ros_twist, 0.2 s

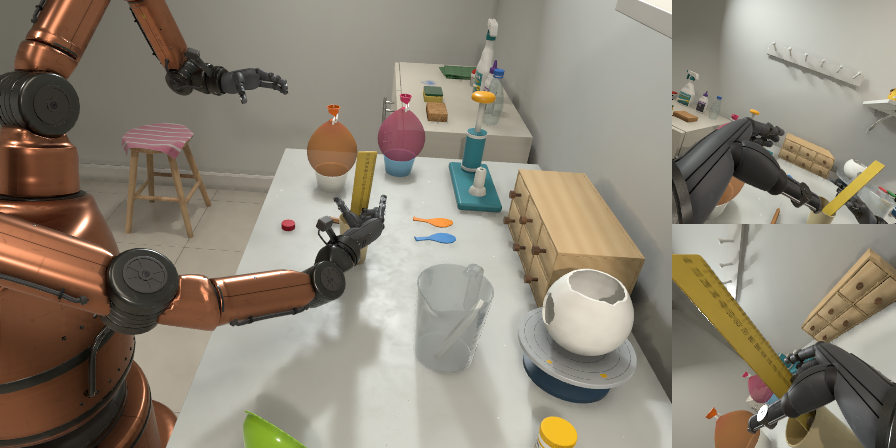R 617 220 159, -23 94 26, 97 24 -1, 55, tips 12 -7 104, 13 85 105, 5 36 62, -8 34 55. L 386 433 294, 64 -74 -19, -77 -60 -23, 81, tips 13 10 103, 18 -89 104, 3 -89 105, -11 -90 102. Camera 625 -701 670, -5 85 -53, 100 8 3

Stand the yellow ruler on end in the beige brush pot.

right_twist: {linear: {x: 0.006, y: -0.020, z: 0.002}, angular: {x: 0.00, y: 0.00, z: 0.00}}
right_gripper: {position: 0.055}
right_thumb: {thumb_x: 0.000, thumb_y: 0.000, thumb_z: 0.000}
right_index: {index_x: 0.000, index_y: 0.000, index_z: 0.000}
right_middle: {middle_x: 0.000, middle_y: 0.000, middle_z: 0.000}
right_ring: {ring_x: 0.000, ring_y: 0.000, ring_z: 0.000}
left_twist: {linear: {x: 0.000, y: 0.000, z: 0.000}, angular: {x: 0.00, y: 0.00, z: 0.00}}
left_gripper: {position: 0.081}
left_thumb: {thumb_x: 0.000, thumb_y: 0.000, thumb_z: 0.000}
left_index: {index_x: 0.000, index_y: 0.000, index_z: 0.000}
left_middle: {middle_x: 0.000, middle_y: 0.000, middle_z: 0.000}
left_ring: {ring_x: 0.000, ring_y: 0.000, ring_z: 0.000}
